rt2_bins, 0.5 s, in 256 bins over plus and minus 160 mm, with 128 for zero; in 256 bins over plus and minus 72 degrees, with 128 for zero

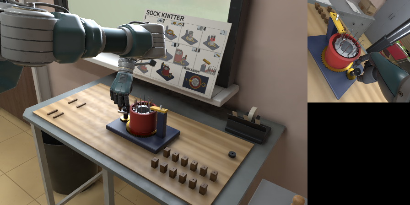R 505 -98 87, 1 0 -100, -96 -27 -1, 6, tips 0 32 125, 31 61 125, 6 45 70, -10 42 62, -21 41 57. Base. Camera -298 -619 636, 79 39 -48, 46 -89 4

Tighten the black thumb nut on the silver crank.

0 128 128 128 128 128 128 255 137 134 127 122 121 126 128 128 128 128 128 128 128 128 128 128 128 128
